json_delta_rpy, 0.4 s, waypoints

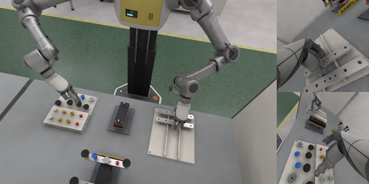R 540 -288 133, 0 0 -100, 37 93 0, 104, tips 9 -10 133, 26 112 135, 6 113 135, -11 43 72. L 514 302 32, 0 0 -100, -100 0 0, 40, tips 14 -22 134, 26 -79 136, 7 -79 136, -11 -44 71. Base. Camera 968 138 860, -59 -8 -80, -20 98 5

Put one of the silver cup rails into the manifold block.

{"right": {"thumb": {"thumb_x": 0.0, "thumb_y": 0.3, "thumb_z": 0.1}, "middle": {"middle_x": 0.1, "middle_y": -0.1, "middle_z": 0.0}, "ring": {"ring_x": 0.0, "ring_y": 0.0, "ring_z": -0.1}}, "left": {"position": {"x": 0.4, "y": 0.1, "z": -0.8}, "grip": 0.31, "thumb": {"thumb_x": 1.1, "thumb_y": -4.4, "thumb_z": -0.2}, "index": {"index_x": 0.0, "index_y": 5.4, "index_z": 0.0}, "middle": {"middle_x": 0.0, "middle_y": 4.3, "middle_z": -0.3}, "ring": {"ring_x": 0.0, "ring_y": 0.2, "ring_z": -0.6}}, "base": {"forward": 0.0, "left": 0.1, "turn_left": 0.0}}
